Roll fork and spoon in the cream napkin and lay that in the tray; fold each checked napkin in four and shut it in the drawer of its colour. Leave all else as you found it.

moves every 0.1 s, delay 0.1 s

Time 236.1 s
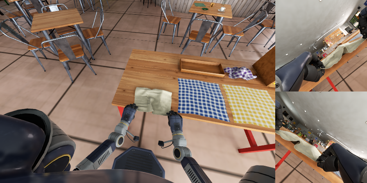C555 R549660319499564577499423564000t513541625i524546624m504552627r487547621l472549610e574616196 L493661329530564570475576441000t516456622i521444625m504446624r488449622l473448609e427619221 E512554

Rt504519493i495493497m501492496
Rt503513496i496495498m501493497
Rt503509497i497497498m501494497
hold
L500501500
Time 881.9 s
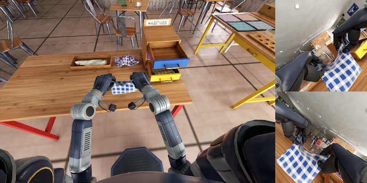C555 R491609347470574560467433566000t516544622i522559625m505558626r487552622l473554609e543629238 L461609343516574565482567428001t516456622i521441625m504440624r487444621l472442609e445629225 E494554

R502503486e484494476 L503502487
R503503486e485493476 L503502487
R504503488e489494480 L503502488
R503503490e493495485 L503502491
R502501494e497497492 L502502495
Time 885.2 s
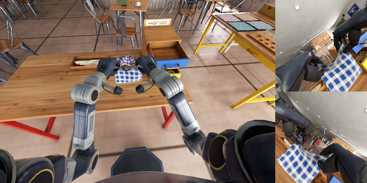C555 R499587357471574560467433567000t516544622i522559625m505558626r487552622l473554609e565623276 L469587354516574565482567428001t516456622i521441625m504440624r487444621l472442609e441627257 E494554

R501467520e512473546 L500465520
R501466521e509471543 L500465520
R501465520e505470538 L500466520
R500466519e502471533 L500468519
R500469517e501474527 L500470517
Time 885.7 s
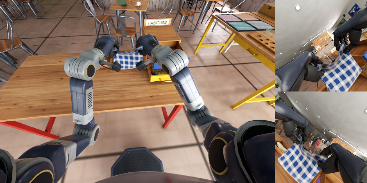C555 R499569369471575560467433567000t516544622i522559625m505558626r487552622l473554609e569607298 L469569366516575565482567428001t516456622i521441625m504440624r487444621l472442609e439616281 E494554

R499473515e499477522 L500473515
R499478512e499481517 L500478512
R500484508 L500483509
R500491504 L499490504
hold
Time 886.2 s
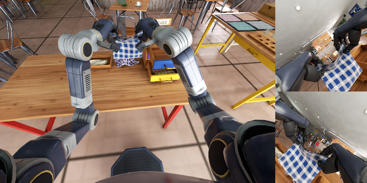C555 R499559375471575560467433567000t516544622i522559625m505558626r487552622l473554609e568598306 L469558372516575565482567428001t516456622i521441625m504440624r487444621l472442609e439607291 E494554

hold
R500499498
hold
hold
hold
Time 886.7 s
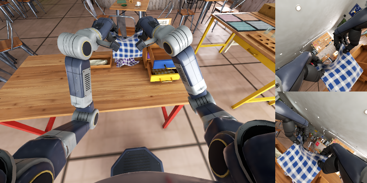C555 R499558375471574560467433567000t516544622i522559625m505558626r487552622l473554609e568598306 L469558372516574565482567428001t516456622i521441625m504440624r487444621l472442609e439607291 E494554

hold
hold
hold
hold
hold
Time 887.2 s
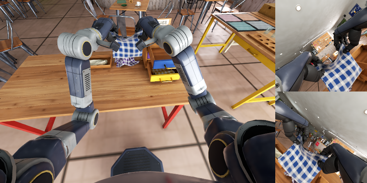C555 R499558375471574560467433567000t516544622i522559625m505558626r487552622l473554609e568598306 L469558372516574565482567428001t516456622i521441625m504440624r487444621l472442609e439607291 E494554

hold
hold
B500499500
B503493500
B507483500
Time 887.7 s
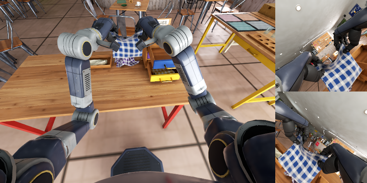C555 R499558375471574560467433567000t516544622i522559625m505558626r487552622l473554609e569598307 L469558372516574565482567428001t516456622i521441625m504440624r487444621l472442609e440607291 E494554

B512472500
B516462500
B520453500
B523446500
B524442499
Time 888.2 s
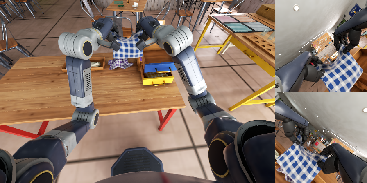C555 R499558375471574560467433567000t516544622i522559625m505558626r487552622l473554609e569598306 L469558373516574565482567428001t516456622i521441625m504440624r487444621l472442609e440607291 E494554

B525441499
B524442500
B523445500
B521449500
B519456500
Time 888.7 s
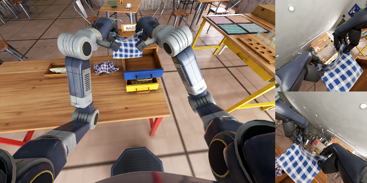C555 R498558375470574560467433567000t516544622i522559625m505558626r487552622l473554609e568598306 L469558372516574565482567428001t516456622i521441625m504440624r487444621l472442609e439607290 E494554

B515466500
B510476500
B505487500
hold
hold
